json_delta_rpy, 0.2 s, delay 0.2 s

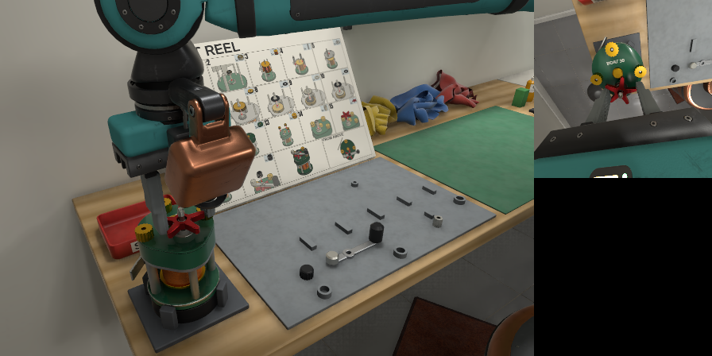R 782 332 152, 0 0 -100, -62 -79 0, 46. Camera 578 667 409, 26 -83 -49, -96 -29 -2

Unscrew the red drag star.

{"arm": {"position": {"x": 1.4, "y": -0.8, "z": 0.0}, "rotation": {"roll": 0.0, "pitch": 0.0, "yaw": 13.9}, "grip": 0.36}}
